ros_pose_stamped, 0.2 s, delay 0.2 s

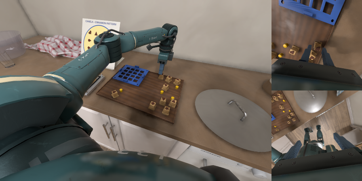R 323 -140 1361, 0 0 -100, 0 -100 0, 110. L 620 250 981, -1 0 -100, 96 28 -1, 36. Base. Head 37 44. Camera 95 48 1342, 57 43 -70, 60 -80 0
right_pose: {position: {x: 0.3235, y: -0.1402, z: 1.3610}, orientation: {x: -1.000, y: 0.000, z: -0.001, w: 0.000}}
right_gripper: {position: 0.1100}
left_pose: {position: {x: 0.6202, y: 0.2503, z: 0.9814}, orientation: {x: -0.601, y: -0.799, z: 0.005, w: 0.003}}
left_gripper: {position: 0.0358}
base: {forward: 0.0000, left: 0.0000, turn_left: 0.000}
head: {pan: 0.641, tilt: 0.773}

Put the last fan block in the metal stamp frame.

right_pose: {position: {x: 0.3233, y: -0.1397, z: 1.3611}, orientation: {x: -1.000, y: 0.000, z: 0.000, w: 0.000}}
left_pose: {position: {x: 0.6252, y: 0.2461, z: 0.9759}, orientation: {x: -0.602, y: -0.799, z: 0.002, w: 0.001}}
